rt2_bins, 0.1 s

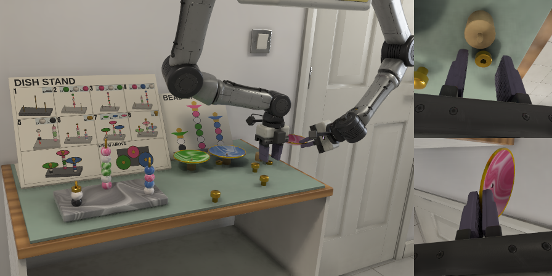R 169 -218 881, 81 30 -50, 47 17 86, 4. L 154 -62 856, 0 0 -100, 1 -100 0, 37. Base. Camera -898 745 1304, 84 -46 -29, -46 -88 5

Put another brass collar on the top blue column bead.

0 128 128 128 128 128 128 255 128 128 125 128 128 128 153 128 128 128
